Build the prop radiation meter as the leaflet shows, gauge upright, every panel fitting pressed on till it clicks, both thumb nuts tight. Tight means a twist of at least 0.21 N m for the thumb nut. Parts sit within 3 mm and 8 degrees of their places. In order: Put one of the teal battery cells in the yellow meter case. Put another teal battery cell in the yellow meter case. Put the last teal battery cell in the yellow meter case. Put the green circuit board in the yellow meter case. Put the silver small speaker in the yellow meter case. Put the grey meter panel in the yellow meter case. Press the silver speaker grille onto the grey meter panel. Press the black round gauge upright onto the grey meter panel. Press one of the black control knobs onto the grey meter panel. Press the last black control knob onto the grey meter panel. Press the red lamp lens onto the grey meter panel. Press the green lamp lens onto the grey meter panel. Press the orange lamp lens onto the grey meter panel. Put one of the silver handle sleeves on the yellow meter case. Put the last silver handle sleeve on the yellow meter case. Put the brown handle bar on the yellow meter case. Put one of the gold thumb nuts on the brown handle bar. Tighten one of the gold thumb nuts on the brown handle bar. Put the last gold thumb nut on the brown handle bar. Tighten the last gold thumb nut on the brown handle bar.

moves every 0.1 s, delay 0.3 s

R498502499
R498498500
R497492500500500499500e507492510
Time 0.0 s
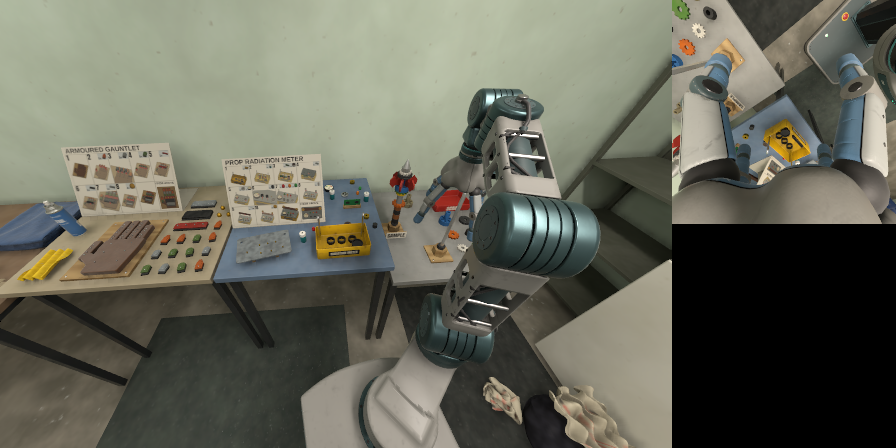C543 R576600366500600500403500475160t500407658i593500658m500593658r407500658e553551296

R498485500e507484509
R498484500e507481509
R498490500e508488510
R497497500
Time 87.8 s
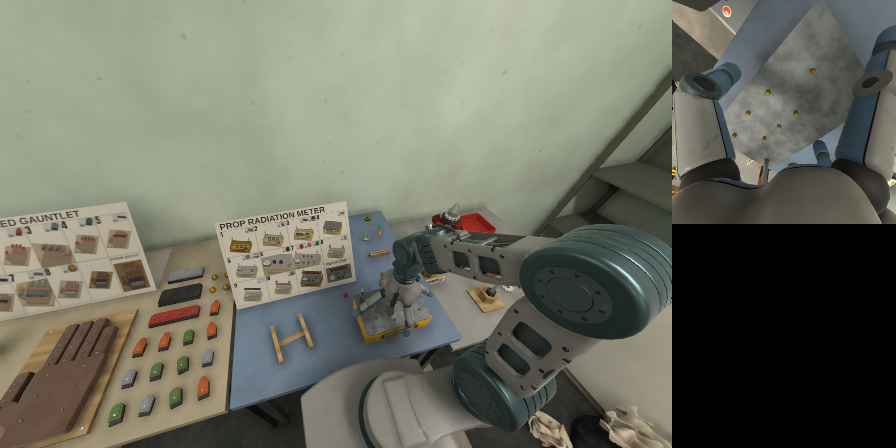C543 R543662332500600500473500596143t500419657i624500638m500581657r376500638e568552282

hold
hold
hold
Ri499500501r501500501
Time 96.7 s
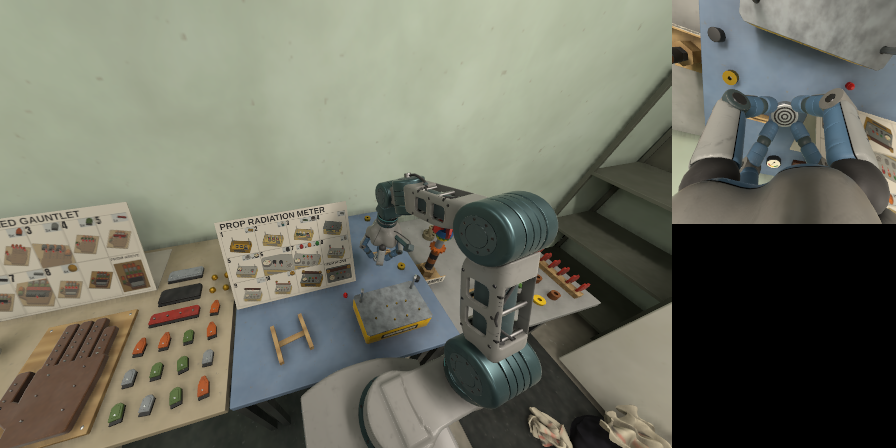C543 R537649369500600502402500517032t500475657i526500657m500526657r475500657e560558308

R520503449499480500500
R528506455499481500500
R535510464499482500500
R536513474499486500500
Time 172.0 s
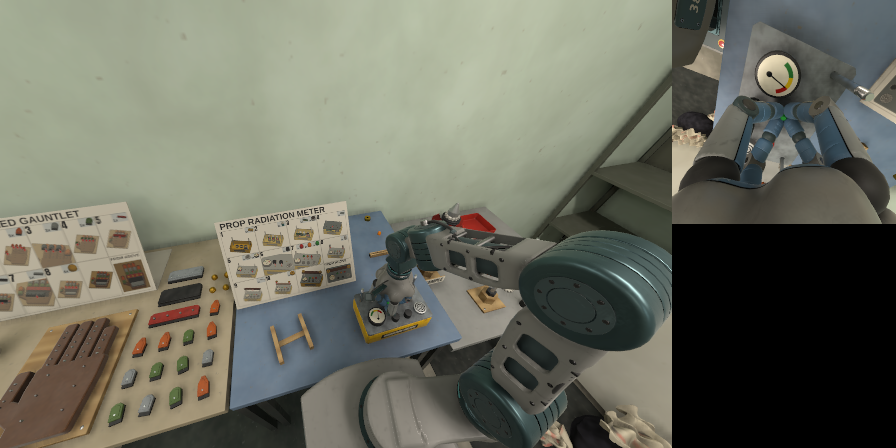C543 R539658333500600500513500599008t500487657i513500656m500514656r486500657e567553281

Ri492498496m499494497r510498495
Rt500506497i492498496m499494497r510498494
Ri492498496m499494497r510498494
Ri492498496m499494497r510498495
Ri492498496m499494497r510498495
Ri492498496m499494497r510498495
Ri492498496m499494497r510498495
Rt500504498i494498497m499496498r508498496
Rt500501499i498499499m500499499r503499499
R500504500t500499500i501500500m500501500r499500500
Rt500497500i503500500m500503500r497500500
R500502500t500495500i505500500m500505500r495500500
R500496501
R500488503t500496500i505500500m500504500e501500492
R501483511500499500500t500498501i504500501m500503501r498500501
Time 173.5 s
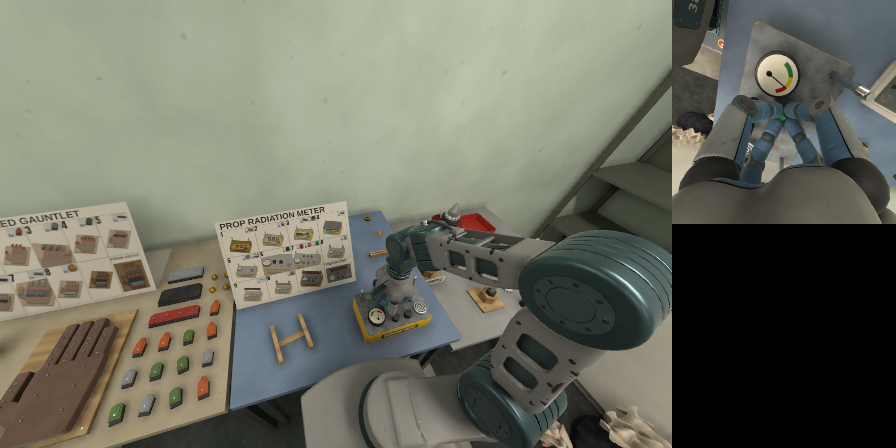C543 R539658333500600500513500599011t500485657i514500657m500515656r484500657e567553281

R502483521500498500500t500498501
R504492536500497500500r498500501
R505501546500497500500r499500500
R505508552500497500500m500501500
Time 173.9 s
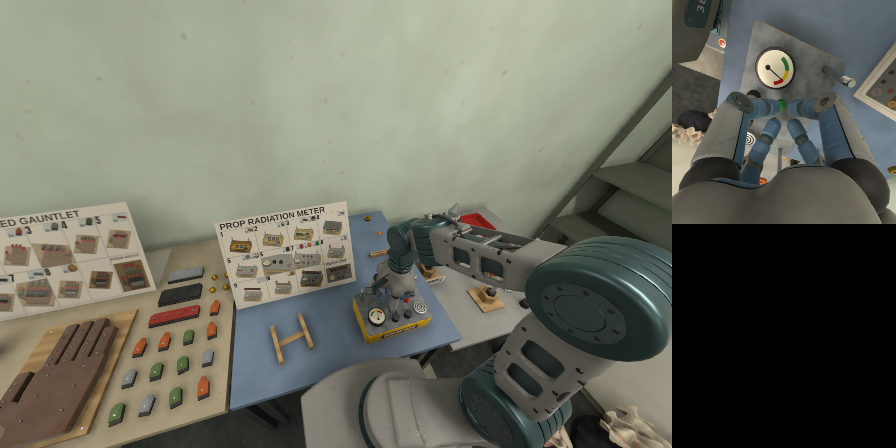C543 R539652335500600500512500599021t500480657i520500657m500520656r480500657e567553279

R505511554500497499500
R506513554500496499500
R506514553501496500500
R506516553501497500500
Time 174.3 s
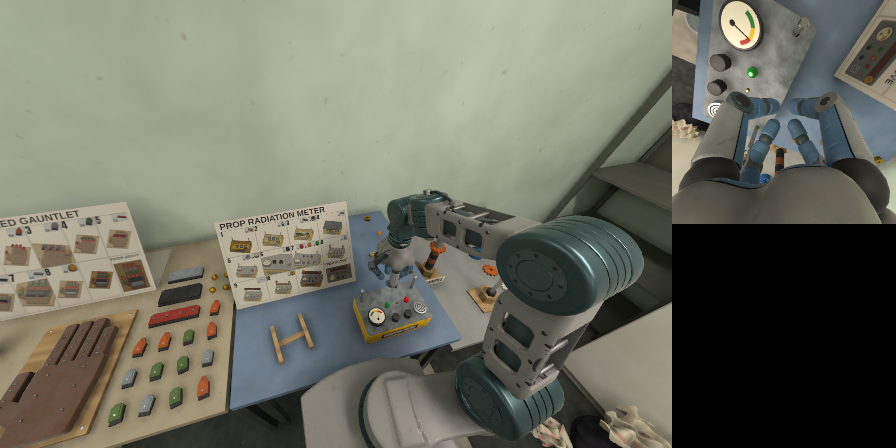C543 R541648352499600500508500600023t500479658i521500657m500521657r479500658e565555292

R505516552501497500500e494521544
R504517552501496500500
R504517553502496500500
R504518554502497500500
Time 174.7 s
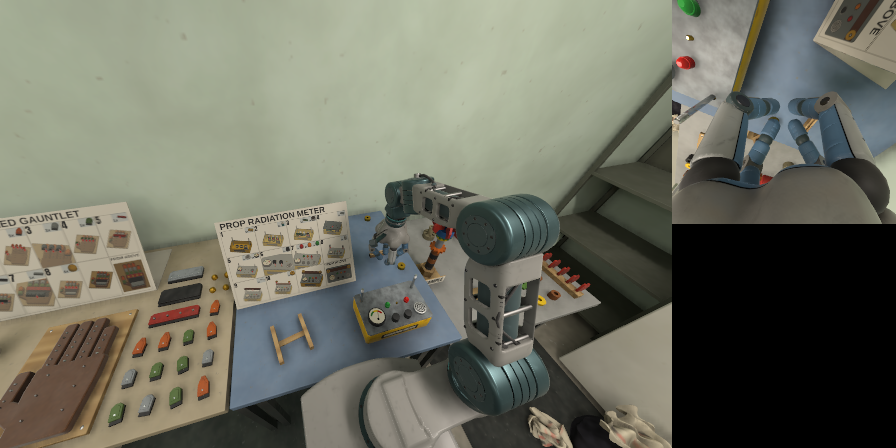C543 R544652375500600499503501600024t500479658i521500657m500522657r479500657e562560312

R504518554501497499500
R504517552501497499500
R503517550501497500500
R503516544501497500500e494529535
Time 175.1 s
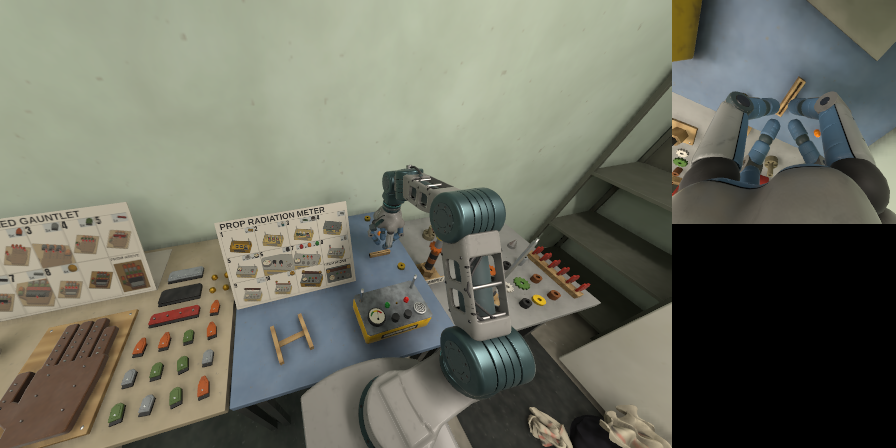C543 R546657397500600499498501600024t500479658i521500657m500522657r479500657e560570331

R504514538
R503512528502499500500
R501510520502499500500
R500507510
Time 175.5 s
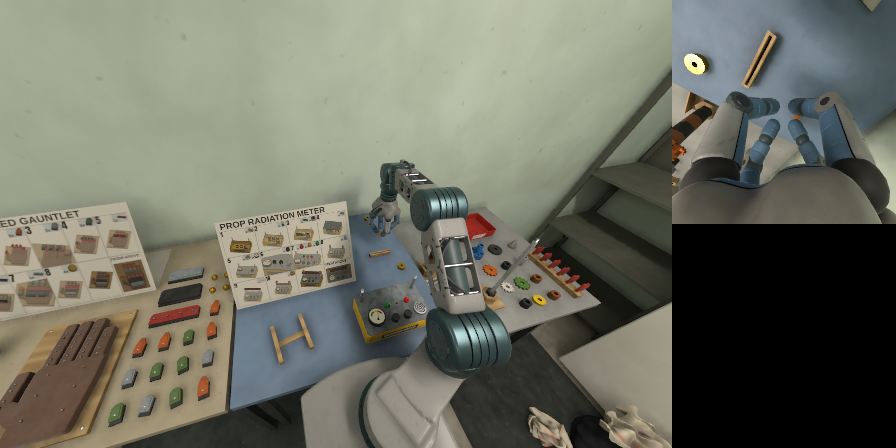C543 R548662418500600498493501600024t500479658i521500657m500522657r479500657e557582349

hold
hold
R500505500
hold
